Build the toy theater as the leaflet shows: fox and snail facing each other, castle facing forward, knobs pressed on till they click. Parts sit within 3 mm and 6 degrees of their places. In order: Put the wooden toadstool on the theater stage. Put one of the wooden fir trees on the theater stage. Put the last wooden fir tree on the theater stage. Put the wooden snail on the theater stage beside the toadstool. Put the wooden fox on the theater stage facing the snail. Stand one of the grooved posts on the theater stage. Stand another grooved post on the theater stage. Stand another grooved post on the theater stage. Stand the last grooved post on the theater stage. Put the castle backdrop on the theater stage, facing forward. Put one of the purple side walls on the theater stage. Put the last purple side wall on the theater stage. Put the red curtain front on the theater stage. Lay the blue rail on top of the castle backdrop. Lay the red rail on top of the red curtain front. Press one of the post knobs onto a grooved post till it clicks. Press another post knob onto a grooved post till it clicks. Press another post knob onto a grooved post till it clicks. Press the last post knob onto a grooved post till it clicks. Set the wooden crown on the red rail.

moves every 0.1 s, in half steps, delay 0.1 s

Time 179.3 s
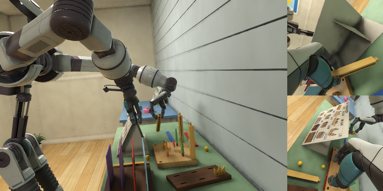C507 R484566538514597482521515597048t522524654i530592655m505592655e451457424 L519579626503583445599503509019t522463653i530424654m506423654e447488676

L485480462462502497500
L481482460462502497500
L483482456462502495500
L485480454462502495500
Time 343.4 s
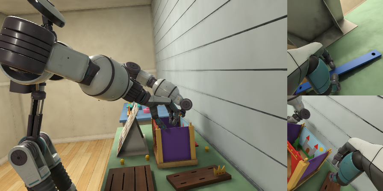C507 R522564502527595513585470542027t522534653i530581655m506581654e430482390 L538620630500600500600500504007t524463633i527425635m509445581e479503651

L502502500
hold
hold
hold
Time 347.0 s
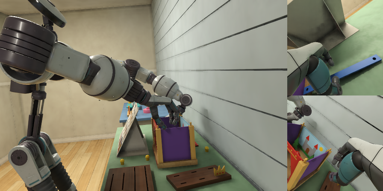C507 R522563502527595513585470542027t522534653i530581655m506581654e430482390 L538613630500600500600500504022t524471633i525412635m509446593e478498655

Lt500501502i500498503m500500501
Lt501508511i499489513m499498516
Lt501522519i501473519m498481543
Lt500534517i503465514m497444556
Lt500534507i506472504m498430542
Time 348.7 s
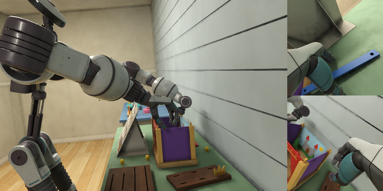C507 R522563502527595513585470542027t522534653i530581655m506581654e430482390 L538617631500600492600500501104t521505653i529382657m506379654e477502656

Lt500495500m500505500
L500502500t500495500m500505500
Lt500495500m500505500
Lt500496500m500505500
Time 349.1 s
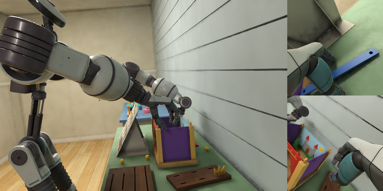C507 R522563502527595513585470542027t522534653i530581655m506581654e430482390 L538618631500599490600500500098t521499653i529376655m506386654e477503656

Lt500495500m500505500
Lm500505500
Lt500496500m500505500
Lt500496500m500505500
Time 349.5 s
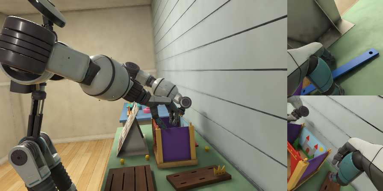C507 R522563502527595513585470542027t522534653i530581655m506581654e430482390 L538618631500599490600500500090t521494653i529376655m506392654e477503656

Lt500496500m500505500
Lt500496500m500505500
Lt500496500m500505500
Lm500505500
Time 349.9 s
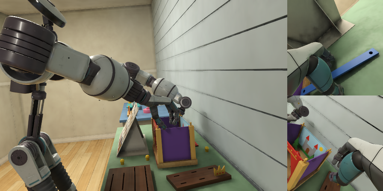C507 R522563502527595513585470542027t522534653i530581655m506581654e430482390 L538618631500599490600500500082t521490653i529376655m506398654e477503656

Lt500497500m500505500
Lt500497500m500505500
Lt500497500m500505500
Lt500497500m500505500
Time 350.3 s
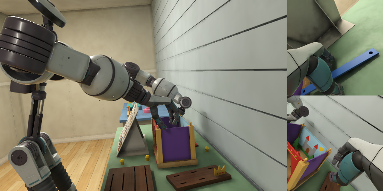C507 R522563502527595513585470542027t522534653i530581655m506581654e430482390 L538618631500599490600500500076t521486653i529376655m506404654e477503656

Lt500497500m500505500
Lt500497500m500505500
Lt500497500m500505500
Lm500505500
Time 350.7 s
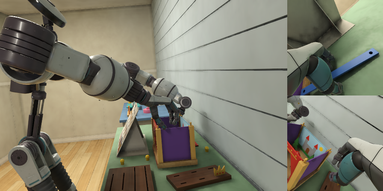C507 R522563502527595513585470542027t522534653i530581655m506581654e430482390 L538618631500599490600500500069t521483653i529376655m506411654e477503656

Lt500497500m500505500
Lm500505500
Lt500497500m500505500
Lm500505500
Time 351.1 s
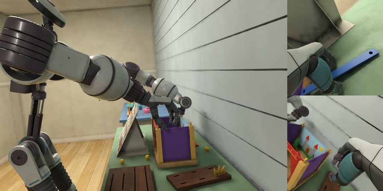C507 R522563502527595513585470542027t522534653i530581655m506581654e430482390 L538618631500599490600500500063t521480653i529376655m506417654e477503656

Lt500497500m500505500
Lm500505500
Lt500497500m500505500
Lt500497500m500505500
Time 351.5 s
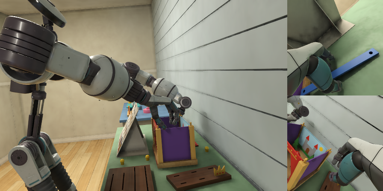C507 R522563502527595513585470542027t522534653i530581655m506581654e430482390 L538618631500599490600500500057t521477653i529376655m506423655e477503656

Lm500505500
Lt500497500m500505500
Lt500497500m500505500
Lt500497500m500505500
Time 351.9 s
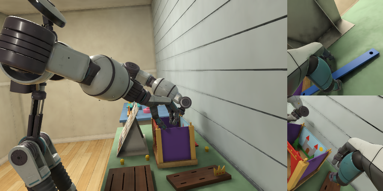C507 R522563502527595513585470542027t522534653i530581655m506581654e430482390 L538618631500599490600500500051t521474653i529376655m506429655e477503656

Lt500497500m500505500
Lt500499499i500498499m500501499
Lt501493499i500502501m500502498
Lt501486497i500506501m500504497
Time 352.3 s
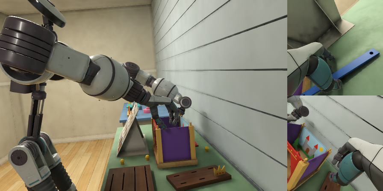C507 R522563502527595513585470542027t522534653i530581655m506581654e430482390 L538618631500599490600500500048t522473653i529378656m506432655e477503656

Lt501485497i500506501m500505497
Li500506501m501508497
Lt500491498i500502500
L502500500500498500500t499495499i500499500m501508497
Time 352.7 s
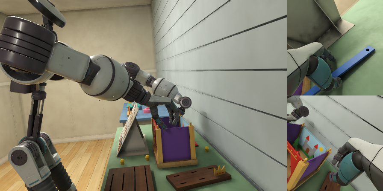C507 R522563502527595513585470542027t522534653i530581655m506581654e430482390 L538618631500599490600500500040t522467652i529385657m506429655e477503656

L504500500500494500500t499497499i500496499
L504500500500492500500t499499500i500495499m500507497
L504500500500492500500t499500500i500496499m500506498
Li500497499
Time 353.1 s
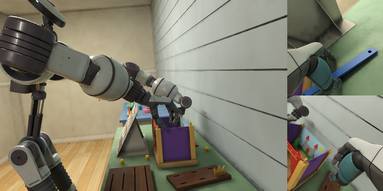C507 R522564502527595513585470542027t522534653i530581655m506581654e430482390 L538618631500599490600500503044t521470653i529381656m506430655e477503656

Li500498500
Li500498500
Lt501497500
Lt501494499i500502500
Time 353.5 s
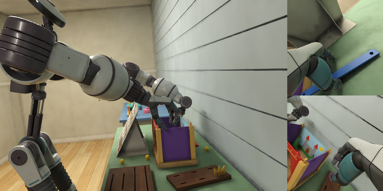C507 R522563502527595513585470542027t522534653i530581655m506581654e430482390 L538618631500599490600500505047t521472653i529377656m506431655e477503656

Lt501490498i500505501m500506497
Lt501487498i500506501m500507497
Lt501490499i500503501
Lt501493499i501500500m501507497
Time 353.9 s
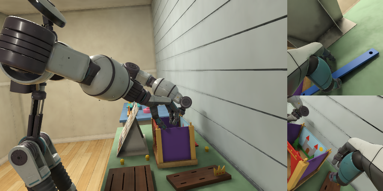C507 R522563502527595513585470542027t522534653i530581655m506581654e430482390 L538618631500599490600500505043t521470653i529383657m505431655e477503656

Lt501496499i500497499m501506497
Lt499506500i501496499m500496500
Lt499510500i501506501
Lt498512500i501509502m500496500
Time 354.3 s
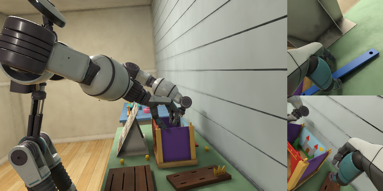C507 R522564502527595513585470542027t522534653i530581655m506581654e430482390 L538618631500599490600500505048t521473653i530380656m506429655e477503656

Lt499505500i500507501m500495500
Lt500499500i500503500
Lt501496500m500496499
Li500503500m500496499
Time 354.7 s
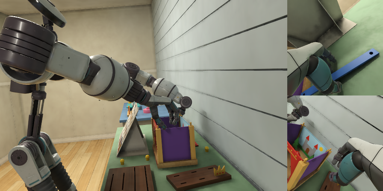C507 R522563502527595513585470542027t522534653i530581655m506581654e430482390 L538618631500599490600500505053t520479653i530389657m506424655e477503656

Li500504500m500496499
Li500504500m500496499
Li500504500m500495499
Li500504500m500495500
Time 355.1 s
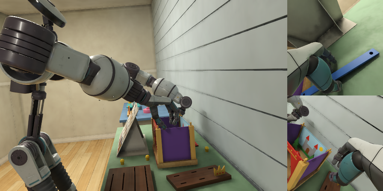C507 R522563502527595513585470542027t522534653i530581655m506581654e430482390 L538618631500599490600500505051t520477653i530393657m506419654e477503656

Lm500494501
Li500503500m500493501
Lt501499500i499487498
Lt501498500i499487497
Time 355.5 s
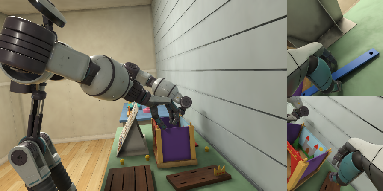C507 R522563502527595513585470542027t522534653i530581655m506581654e430482390 L538618631500599490600500505053t520477653i530397657m506411654e476503656

Li500493497
Li500504499
Li500509500
Li500510500
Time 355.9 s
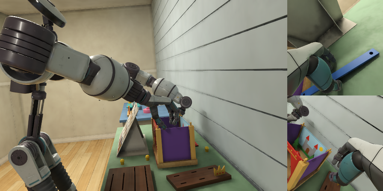C507 R522563502527595513585470542027t522534653i530581655m506581654e430482390 L538618631500599490600500505056t521475653i530389655m506409654e476503656

Li500510500
Li500510500
Li500511500
Lt500499500i500501500
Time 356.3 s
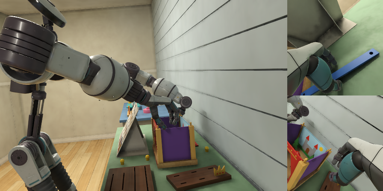C507 R522563502527595513585470542027t522534653i530581655m506581654e430482390 L538618631500599490600500505049t521475653i530402655m506409654e476503656

Lt500501500i500501500
Lt501500500i500503500
Lt500497500i500504500m500501500
Lt500501500i500501500m500499500
Lt500501500i500501500
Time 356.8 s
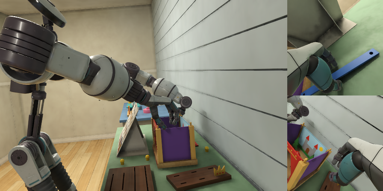C507 R522563502527595513585470542027t522534653i530581655m506581654e430482390 L538618631500599490600500505046t522475653i530407655m506409654e477503656

Lt500501500m500499500
Li500502500
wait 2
Lt500498500i500503500m500503500
Lt500496500i500505500m500505500
Lt500496500i500506500m500505500
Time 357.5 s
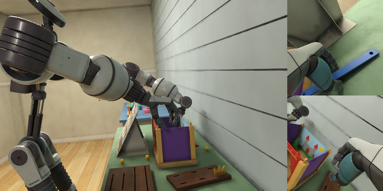C507 R522563502527595513585470542027t522534653i530581655m506581654e430482390 L538618631500599490600500505044t521474653i530410655m506410655e477503656

Lt500496500i500506500m500505500
Lt500496500i500506500m500505500
Lt500496500i500506500m500505500
Lt500496500i500506500m500505500
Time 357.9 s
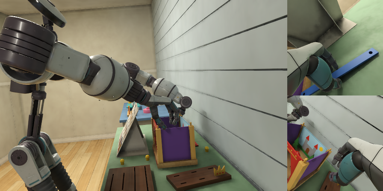C507 R522563502527595513585470542027t522534653i530581655m506581654e430482390 L538618631500599490600500505032t522470653i530418655m506417655e477503656

Lt500496500i500506500m500505500
Lt500496500i500506500m500505500
Lt500495500i500506500m500505500
Lt500501500i500501500m500505500
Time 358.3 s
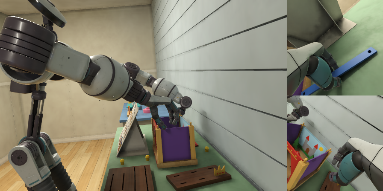C507 R522563502527595513585470542027t522534653i530581655m506581654e430482390 L538618631500599490600500505022t522466653i530424655m506423655e476503656

Lt500501500i500500499m500505500
Lt500496500i500505499m500501500
Lt500488498i500508498m500501499
Lt501482496i500512497m500503498
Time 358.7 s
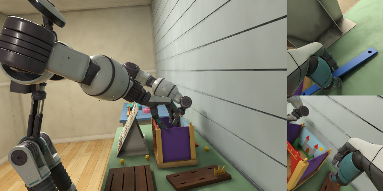C507 R522564502527595513585470542027t522534653i530581655m506581654e430482390 L538618631500599490600500505021t522467654i530426655m506426655e476503656

L500500500t501480494i500513495m500505497
hold
Lt502481495i499514496m501506498
hold
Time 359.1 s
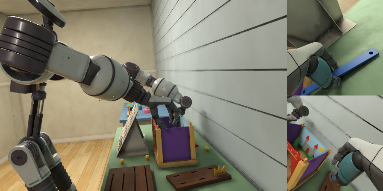C507 R522564502527595513585470542027t522534653i530581655m506581654e430482390 L538618631500599490600500505019t521465653i530426655m505426654e477503656

Li499514496
hold
hold
L500492508
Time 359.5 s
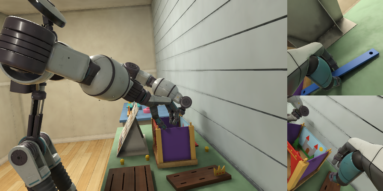C507 R522563502527595513585470542027t522534653i530581655m506581654e430482390 L538618631500599490600500505019t521465653i530427656m506426655e476503656

L498484516
L499468522
L497458522502500502500
L498442518508500504500
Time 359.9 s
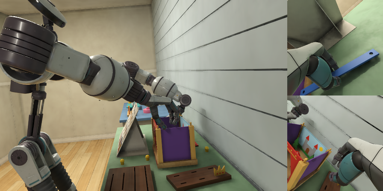C507 R522564502527595513585470542027t522534653i530581655m506581654e430482390 L538614634500599490600500505019t521465653i530427656m506426655e476501658

L496438512512502506500
L498436506514502506500
L496446504512502506500e508460498
L498468502
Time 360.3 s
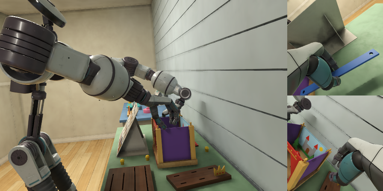C507 R522564502527595513585470542027t522534653i530581655m506581654e430481390 L537601637497600498600503504019t521465653i530427656m506426655e476493661

L500488502
hold
L500500500500500502500t504481495i500514495
hold
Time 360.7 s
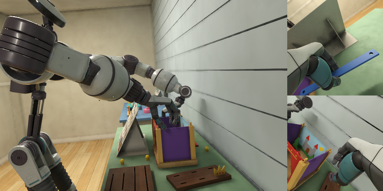C507 R522564502527595513585470542027t522534653i530581655m506581654e430482390 L537599637496600500600504504019t521465653i530427656m506426655e476490661

hold
L500474500502508500500
L500444500502516500500
L502418500500522500500
